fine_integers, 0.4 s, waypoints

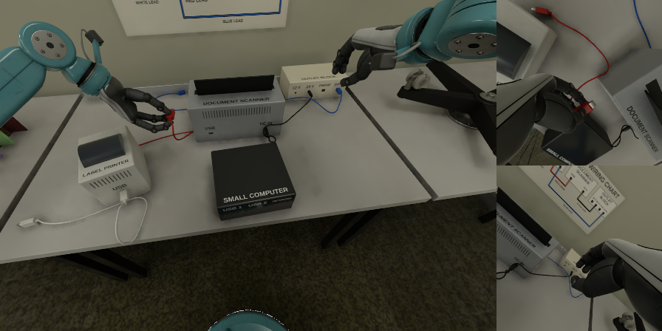R 583 -204 268, 26 5 -96, 95 17 26, 23, tips 18 51 120, 21 89 126, 4 88 125. L 607 197 182, 25 -91 -34, 10 -32 94, 4, tips 18 -54 118, 27 -73 125, 3 -73 124. Base. Head 0 52. Camera 191 -2 493, 62 0 -79, 0 -100 0
58307,-20408,26839,19036,22645,3070,2292,1773,5069,11993,2091,8883,12594,401,8839,12528,60682,19655,18209,19018,2648,1694,377,1755,-5393,11758,2652,-7266,12543,254,-7274,12385,0,0,0,3,9083

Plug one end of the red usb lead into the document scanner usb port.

58355,-20232,26847,19028,22642,3046,2326,1785,5051,11966,2095,8865,12595,396,8863,12565,60726,19825,18129,19003,2654,1676,0,1707,-7487,10359,2436,-5855,12224,395,-5748,11787,-12,-6,10,1,9081
